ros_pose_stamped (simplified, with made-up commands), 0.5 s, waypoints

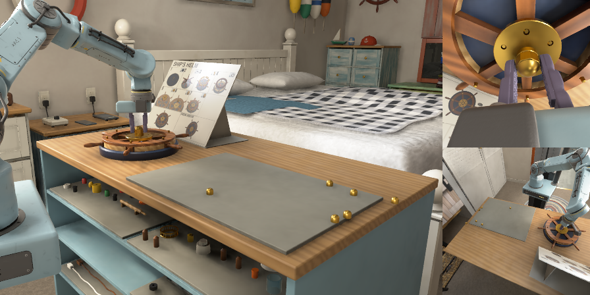R 531 408 71, 0 -1 -100, -89 45 -1, 27. Base. Camera 95 -767 332, 51 82 -25, 85 -52 1
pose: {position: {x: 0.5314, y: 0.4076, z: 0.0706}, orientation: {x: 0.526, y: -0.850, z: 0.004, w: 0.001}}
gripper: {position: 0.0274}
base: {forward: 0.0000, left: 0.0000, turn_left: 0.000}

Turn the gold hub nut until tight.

pose: {position: {x: 0.5288, y: 0.4051, z: 0.0705}, orientation: {x: 0.430, y: -0.903, z: 0.004, w: 0.001}}
gripper: {position: 0.0000}
